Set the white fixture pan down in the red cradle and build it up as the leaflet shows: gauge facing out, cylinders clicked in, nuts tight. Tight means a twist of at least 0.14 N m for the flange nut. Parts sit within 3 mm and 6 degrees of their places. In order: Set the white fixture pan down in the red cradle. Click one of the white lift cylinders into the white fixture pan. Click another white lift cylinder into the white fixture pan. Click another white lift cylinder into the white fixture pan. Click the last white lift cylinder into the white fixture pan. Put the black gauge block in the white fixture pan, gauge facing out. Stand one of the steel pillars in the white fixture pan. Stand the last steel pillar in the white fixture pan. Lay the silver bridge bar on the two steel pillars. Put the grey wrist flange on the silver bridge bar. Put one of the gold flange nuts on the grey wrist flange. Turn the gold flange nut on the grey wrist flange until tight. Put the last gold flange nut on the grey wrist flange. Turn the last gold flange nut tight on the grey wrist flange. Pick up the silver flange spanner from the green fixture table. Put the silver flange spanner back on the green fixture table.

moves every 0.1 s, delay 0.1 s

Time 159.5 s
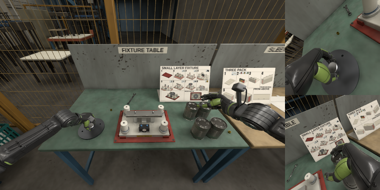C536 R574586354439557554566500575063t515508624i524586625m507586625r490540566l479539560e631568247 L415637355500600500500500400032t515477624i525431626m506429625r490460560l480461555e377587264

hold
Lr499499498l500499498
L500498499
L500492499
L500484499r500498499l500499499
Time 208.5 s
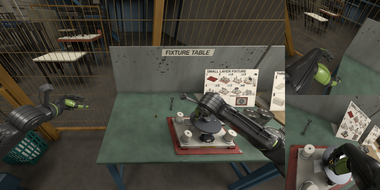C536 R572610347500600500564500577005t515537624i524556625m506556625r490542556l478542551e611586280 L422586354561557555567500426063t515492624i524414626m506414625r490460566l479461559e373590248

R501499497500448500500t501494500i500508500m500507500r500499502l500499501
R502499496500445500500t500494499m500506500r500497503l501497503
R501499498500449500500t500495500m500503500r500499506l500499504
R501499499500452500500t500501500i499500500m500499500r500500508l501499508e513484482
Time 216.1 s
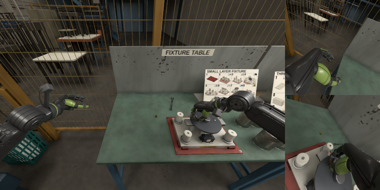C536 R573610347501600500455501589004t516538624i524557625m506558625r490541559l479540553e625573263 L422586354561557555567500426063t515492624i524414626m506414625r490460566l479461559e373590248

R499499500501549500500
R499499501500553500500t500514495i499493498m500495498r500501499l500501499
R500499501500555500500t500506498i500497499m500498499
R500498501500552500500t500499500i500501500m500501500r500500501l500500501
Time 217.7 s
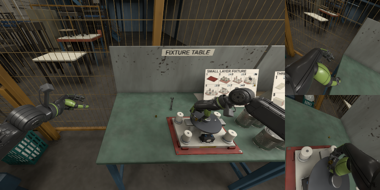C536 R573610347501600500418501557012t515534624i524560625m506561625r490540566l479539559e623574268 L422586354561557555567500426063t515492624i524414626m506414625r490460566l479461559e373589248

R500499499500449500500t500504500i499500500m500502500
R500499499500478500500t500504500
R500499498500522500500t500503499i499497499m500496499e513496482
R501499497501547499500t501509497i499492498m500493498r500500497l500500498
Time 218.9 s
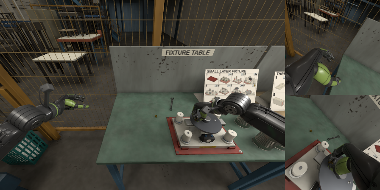C536 R573610347501600500485500599004t516538624i524556625m506557625r491540560l479540555e625573264 L422586354561557555567500426063t515492624i524414626m506414625r490460566l479461559e373590248

R500498500501540500500
R500498500501519500500
Rr499501499l500501498
hold
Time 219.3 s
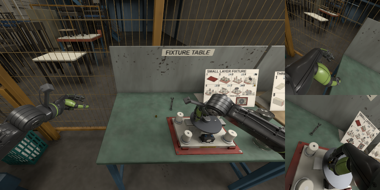C536 R573610347500600501539499592004t515538624i524555625m505557625r491541557l479541553e619578273 L422586354561557555567500426063t515492624i524414626m506414625r490460566l479461559e373590248

Rt501514495m500494497
R501499500499514500500t500507498i499496499m500497499l500500501
R500499501500536500500t500499500i500501500m500501500r501500500
R500499500500522500500t500498500i500502500m500503500
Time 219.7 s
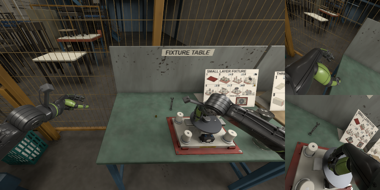C536 R572610347500600500546500589004t515537624i524555625m505557625r490542557l478541551e617579275 L422586354561557555567500426063t515492624i524414626m506414625r490460566l479461559e373590248

R501499499500481499500t500497500i500505500m500505500
R502499497499454499500t501494500i500509500m500506500r500499502l500500502
R502499496499446500500t500494500i500507500m501505500r499499504l500500503
R501499497500446501500t500496500l501498505
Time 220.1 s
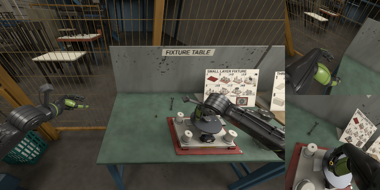C537 R573610347501600500535500594014t515533624i524560625m505562625r491541557l478541553e620578272 L422586353561557555567500426063t515492624i524414626m506414625r490460566l479461559e373589248

R501499499500450501500r500500506l500499503e515482477
R501499500500454501500t500505500i500496500m500496500r500500506l501498504
R501499500500455501500
R501500499500455501500i500496500m500496500
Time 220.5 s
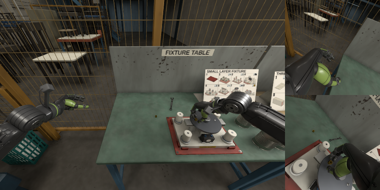C536 R573610347501600499461501592020t515530624i524564625m506564625r490540564l478540557e625572263 L422586354561557555567500426063t515492624i524414626m506414625r490460566l479461559e373590248

R501499499501454501500t500504500i500496500m500496500l500500501
R501498499500452500500i500496500m500496500
R500499499500449500500t500503500i500495500m500501500
R500499499500447500500t500504500i499500500
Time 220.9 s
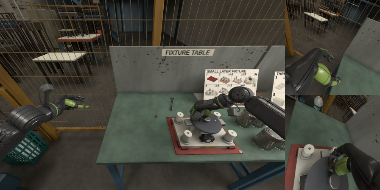C536 R573610347501600500411501545009t515535624i524559626m506560625r490540566l479539560e622574270 L422586354561557555567500426063t515492624i524414626m506414625r490460566l479461559e373590248

R500499499500470500500t500502499i499498499m500498499
R500499499500514499500t500507498i499496499m500493498r500500498l500500498
R501499498500544499500t501514494i499492497m500491497r500500497l501500497e523493467
R500498497501551500500t501511497i499493498m500495499
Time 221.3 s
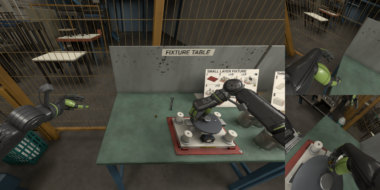C537 R573610347501600500401501513007t515536624i524558625m506558625r490540566l479539559e617576276 L422586353561557555567500426063t515492624i524414626m506414625r490460566l479461559e373589247

R500499498501549500500t502512496i498493497m500494497r500500497l501501497
R499499499501547501500t502512495i498493497m499492496r500500497
R499499499501545501500t502513495i498492497m499491496l500500498
R499499499501545500500t502514495r500500497l500500498e499508497
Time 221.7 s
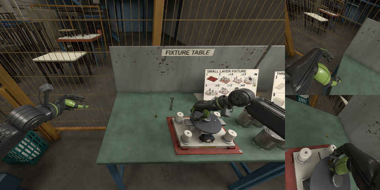C536 R573610347501600499436501577004t515538624i524556625m506559625r490540562l479540555e625571264 L422586354561557555567500426063t515492624i524414626m506414625r490460566l479461559e373589248

R499499500501547500500l500500498e492520507
R499499500501550500500r500501497l500501498
R499499501500553500500
R499499501500555500500t501507498i499496499m500496499r500500499e475515537
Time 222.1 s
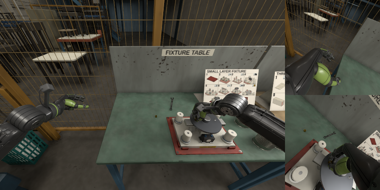C536 R573610347500600500501500600003t515539623i524556625m505557625r490540559l479540553e623577266 L422586354561557555567500426063t515492624i524414626m506414625r490460566l479461559e373590248

R500499501501556500500t499500500i500501500m500501500r500499501l500499501
R500499501500530500500t500498500i500502500m500503500
R500500499499486499500t500497500i500505500m500505500r500500501
R501500498499455499500t501495500i500507500m500507500r500500502l500500502
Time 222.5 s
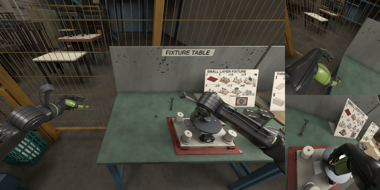C536 R573610347500600501564500577007t514536624i524557625m505558625r490540559l478540553e613583279 L422586354561557555567500426063t515492624i524414626m506414625r490460566l479461559e374590248

R502500497500446500500t501494500i500506500m501506500r500500503
R502498497500446500500m501503500r500500504
R501498498500450500500r500500504l500500502e516480478
R501499500500453501500t500505500i499496500m500496500r500500504l501499505
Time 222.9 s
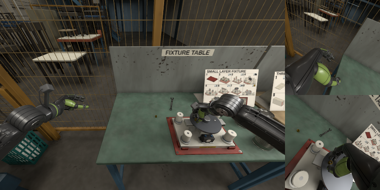C536 R572610347501600500497500600020t515530624i524564625m506565625r491540562l478540555e623577266 L422586354561557555567500426063t515492624i524414626m506414625r490460566l479461559e373590248

R501499500500455501500t500505500
R501498499500456501500i500496500m500496500
R501498499500454501500t500504500i500496500m500496500
R501498500500451501500i500496500m500496500
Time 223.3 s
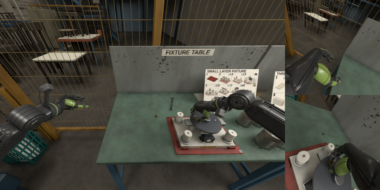C536 R573610347501600500434501575012t515534624i524560625m506561625r491540566l479539560e625573264 L422586354561557555567500426063t515492624i524414626m506414625r490460566l479461559e373589248

R500499500500449500500t500503500i500501500m500501500
R501499499500447500500i500501500
R501499499500467500500t500505498i499496498m500498499l500501499
R500499499500509500500t501511496i499492498m500493498r500500497l500500498
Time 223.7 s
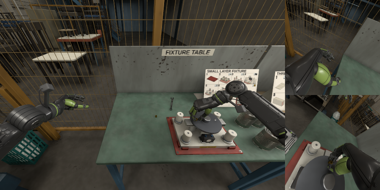C536 R574610347500600500400500509010t515536624i524560626m506561625r491540566l479539560e616576278 L422586354561557555567500426063t515492624i524414626m506414625r490460566l479461559e373589248

R500499498500542499500t501513495i499492497m500492497l501500497e522494468
R500499497501551499500t501510497i499494499m500496499r500500497l501500497
R499499498501549500500t501511496i498494498m500495498r500500497
R499499499501547501500t502512496i498493498m499493497l500500497
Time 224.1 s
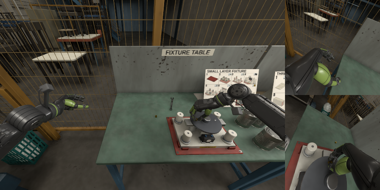C536 R573610347501600500412501548005t515539623i524557625m506559625r491540563l479539557e622575269 L422586353561557555567500426063t515492624i524414626m506414625r490460566l479461559e373589248

R499499500501545501500t502512495i498492497m499492496r499500497
R499500500501545500500r499500497l500500498
R499500500501546500500t502513495i498492497m500494497l500501498
R499500500500547501500m500495498r500501498
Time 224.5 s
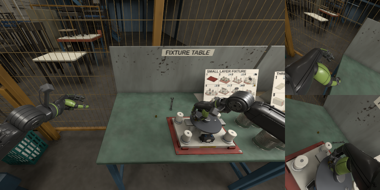C536 R573610347501600500463500593003t515539623i524557625m505557624r490540559l479539554e626572263 L422586354561557555567500426063t515492624i524414626m506414625r490460566l479461559e373590248

R499500501500551501500
R499499501500546500500l500501499
R500499500501525500500t502511497m500496499r500501499l500501499
R500502499500507500500t501505498i500497499
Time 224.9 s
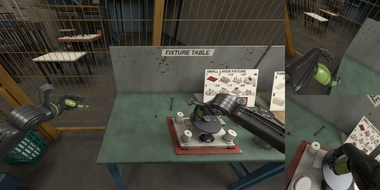C536 R573609347500600501533499594000t515543621i523554624m505556624r490540558l479540552e620577272 L422586354561557555567500426063t515492624i524414626m506414625r490460566l479461559e373590249

Rt502507498m500496498r500502499
Rt502508497i499496499l500501500
Rt501507497i499497499
Rt501500499i500502500m501501499r500499502l500500501
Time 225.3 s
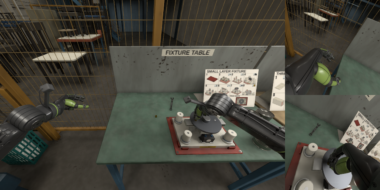C536 R573609347500600501539499592000t515544622i523553624m505556624r490542557l478541552e619578273 L422586354561557555567500426063t515492624i524414626m506414625r490460566l479461559e373590249

Rt500490502i501508501m501506501r500498507l501498505
Rt500486503i501511502m501509502r500499505l501498507
Rt500484503i501511501r500499503
Rt500484503i500505500r500500502l500499503
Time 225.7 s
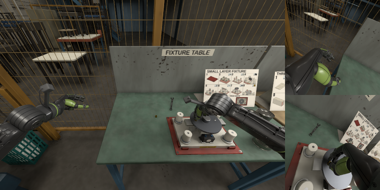C536 R573609347500600502539499592005t515541622i524560625m506561625r490541562l479540556e619578273 L422586354561557555567500426063t515492624i524414626m506414625r490460566l479461559e373590248

Rm500501500
Rt500499500r500500502
R500498499499491500500t500503500r500500502
R501499499499470499500
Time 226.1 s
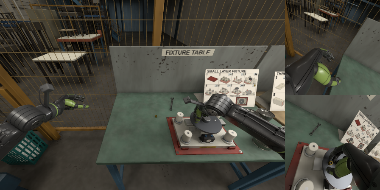C536 R572610347500600501539499592025t515526625i524565625m507565626r490540564l479539559e619578273 L422586354561557555567500426063t515492624i524414626m506414625r490460566l479461559e373589248

R502500498500454500500
R502499497500451500500r500500501
R502498498500452500500
R501499500500455501500
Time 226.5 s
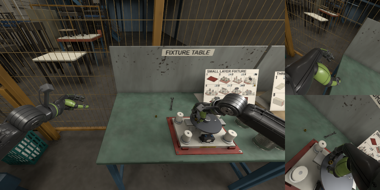C536 R573610347501600499482501598021t515529625i524565625m507565625r490540566l479539559e625573264 L422586354561557555567500426063t515492624i524414626m506414625r490460566l479461559e373589248

R501498501500456501500
R500498500500455501500
R501499499500453500500
R501499499500450500500e483505530
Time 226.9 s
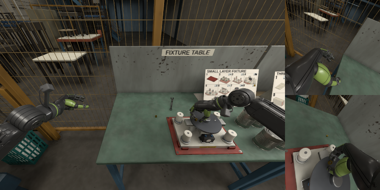C536 R573610347501600499424501565021t515529625i524565625m507565625r490540566l479539559e624574266 L422586354561557555567500426063t515492624i524414626m506414625r490460566l479461559e373590248

R500499499500447500500
R500499500500452500500e476497537
R499500499500472500500
R500500499
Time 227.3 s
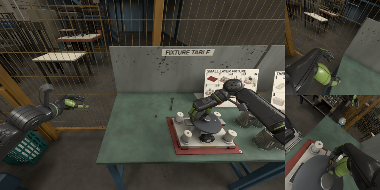C536 R573610347500600500400500495021t515529625i524565625m507565625r490540566l479539559e615575281 L422586354561557555567500426063t515492624i524414626m506414625r490460566l479461559e373589248

hold
hold
hold
hold
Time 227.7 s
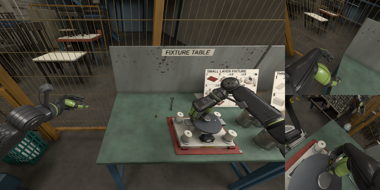C536 R573610347500600500401500488021t515529625i524565625m507565625r490540566l479539559e614574282 L422586353561557555567500426063t515492624i524414626m506414625r490460566l479461559e373589248

hold
Rt500503500i500499500m500497500
Rt500506500i500496500m500495500
Rm500495500
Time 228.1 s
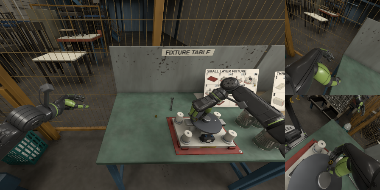C536 R573610347500600500401500488020t515529625i524565625m507564625r490540566l479539559e614574282 L422586353561557555567500426063t515492624i524414626m506414625r490460566l479461559e373589248

Rt500505500i500496501m500494500
Rt500505500i500496501m500499500
Rt500505500i500495500
Rt500500499i500493499
